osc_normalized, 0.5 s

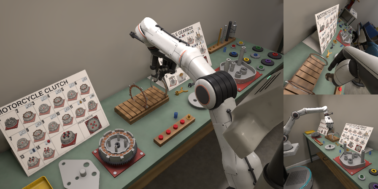R 730 35 1027, -10 17 -98, 34 -92 -19, 0, tips 21 50 176, 22 83 178, 9 62 105, -14 57 93, -30 55 84. Base. Camera -196 434 1727, 74 -25 -63, -33 -95 -1

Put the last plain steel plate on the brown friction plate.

[0.403, -0.189, -0.087, -0.377, -0.186, 0.063, 1.00, 0.000, 0.000, 0.000, 0.000, 0.000, 0.000, 0.000, 0.000, 0.000, 0.000, 0.000, 0.000, 0.000, 0.000, 0.000, 0.000, 0.000, 0.000]
